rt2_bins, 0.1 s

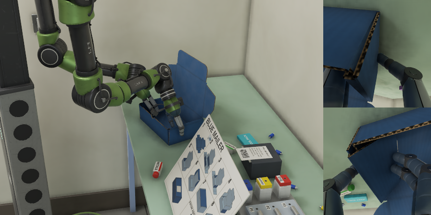R 471 -138 59, 27 2 -96, 10 99 5, 50, tips 0 -33 145, 12 35 147, -12 32 146. L 470 96 22, 42 -12 -90, 1 99 -13, 3, tips 0 6 143, 12 -14 146, -12 -14 146. Base. Camera -297 -1551 1043, 39 79 -48, 90 -44 0

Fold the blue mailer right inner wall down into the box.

0 129 127 127 127 128 133 165 128 128 128 128 128 128 128 128 128 128 128 128 128 128 128 255 128 129 129 128 128 128 128 128 128 128 128 128
